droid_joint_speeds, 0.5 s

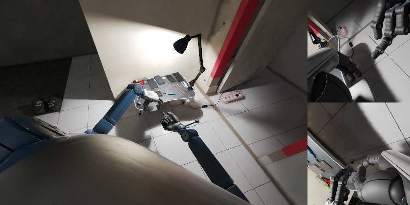R joints 20 12 -56 83 55 -21 144, 663 234 346, 43 86 26, 12 23 -97, 0, tips 46 111 134, 41 156 172, 7 57 91, -14 54 83, -31 53 78. L joints 12 24 -2 85 52 -71 -50, 699 359 262, 1 0 -100, -69 72 -1, 96, tips 22 -8 176, 33 -125 178, 9 -126 178, -14 -57 94, -30 -55 85. Torso joints 5. Camera 123 38 1114, 57 31 -76, 47 -88 0

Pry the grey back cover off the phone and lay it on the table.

[0.00, 0.00, 0.00, 0.00, 0.00, 0.00, 0.00, 1.00, 0.000, 0.000, 0.000, 0.000, 0.000, 0.000, 0.000, 0.000, 0.000, 0.000, 0.000, 0.000, 0.000, 0.000, 0.000, 0.00, 0.00, 0.00, -0.02, 0.00, 0.01, -0.01, 0.32, 0.000, -0.006, 0.000, 0.000, 0.004, 0.000, 0.000, 0.006, 0.000, 0.000, 0.000, 0.000, 0.000, 0.000, 0.000, 0.000]
